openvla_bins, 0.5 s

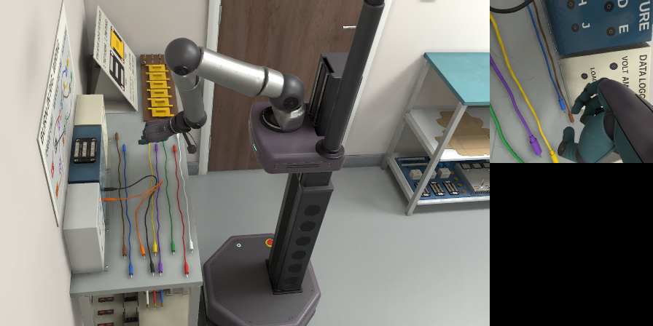R -343 -78 1822, -39 20 90, -89 18 -42, 11, tips 17 29 106, 18 65 108, 7 44 74, -10 40 66, -21 39 60. Base. Camera 1295, 11 -72 -68

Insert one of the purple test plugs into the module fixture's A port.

132 138 168 129 166 152 30 128 128 128 128 128 128 128 128 128 128 128 128 128 128 128 128 128 128
